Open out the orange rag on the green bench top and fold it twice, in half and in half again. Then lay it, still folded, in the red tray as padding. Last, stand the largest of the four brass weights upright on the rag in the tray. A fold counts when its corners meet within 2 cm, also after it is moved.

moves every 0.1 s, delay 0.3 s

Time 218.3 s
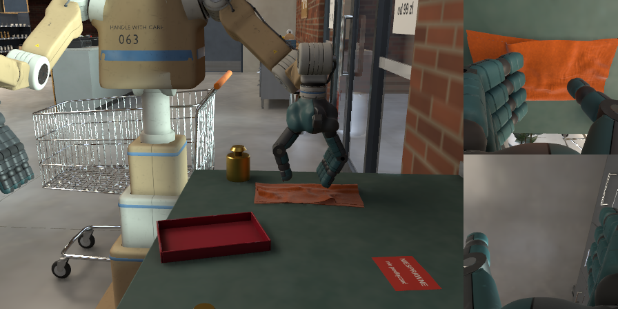C516 R357583493499600500600501490156t500404681i543593684m514593684r486593684l457593684e356531576 L548587509500600500400500505060t500551681i543466684m514466684r486466684l457466684e547536592

Lt500490498i500505499m500505499r500505499l500505499
L499499502t500496500i500501500m500501500r500501500l500501500
L499502502500501500500t500494499i500501500m500501500r500501500l500501500
L500505502500502500500t500498500i500497500m500497500r500497500l500497500
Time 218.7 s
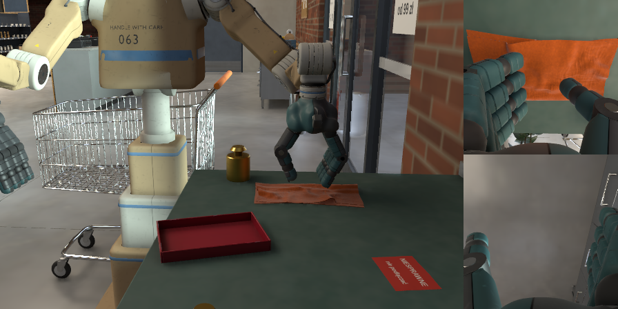C516 R357583493499600500600501490156t500404681i543593684m514593684r486593684l457593684e356531576 L548587509500600500400500504050t500542681i543467683m514467683r486467683l457467683e547536592

L500509502499504500500i500498500m500498500r500498500l500498500
L500512502499504500500
L500512502500504500500
L499509501
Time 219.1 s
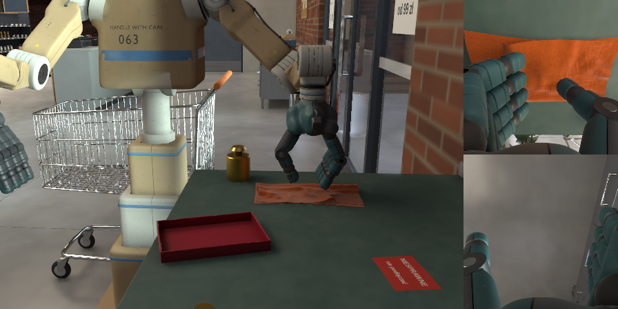C516 R357583493499600500600501490156t500404681i543593684m514593684r486593684l457593684e356531576 L548589509500600501400500506044t500537680i543468683m514468683r486468683l457468683e546536592

L498506501
L499502502
hold
hold
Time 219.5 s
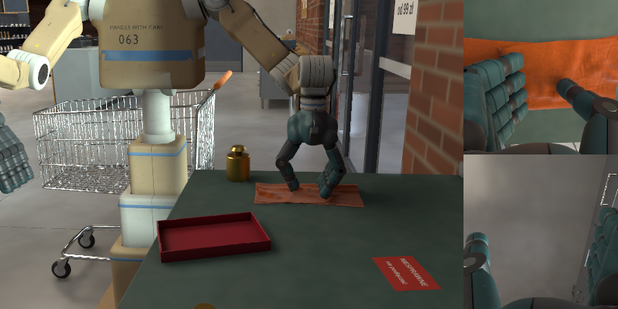C516 R357583493499600500600501490156t500404681i543593684m514593684r486593684l457593684e356531576 L549595509500600500401500511045t500537680i543467683m514467683r486467683l457467683e545539593

L500500502500500500500t500498500i500504500m500504500r500504500l500504500
Lt500485501i500510500m500510500r500510500l500510500
Lt500482499i500515496m500515496r500515496l500515496
L499500502t500482499i500516496m500516496r500516496l500516496
Lt500481497i500515495m500515495r500515495l500515495
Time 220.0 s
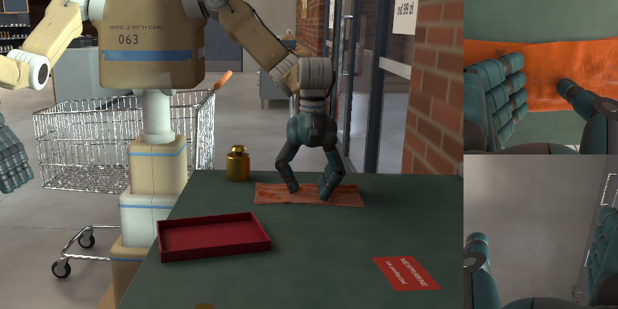C516 R357583493499600500600501490156t500404681i543593684m514593684r486593684l457593684e356531576 L549595509500600500401500512043t500537680i543468683m514468683r486468683l457468683e545539593

Lt500481496i500513496m500513496r500513496l500513496
Lt500483496i500512497m500512497r500512497l500512497
Li500511497m500511497r500511497l500511497
Li500511497m500511497r500511497l500511497
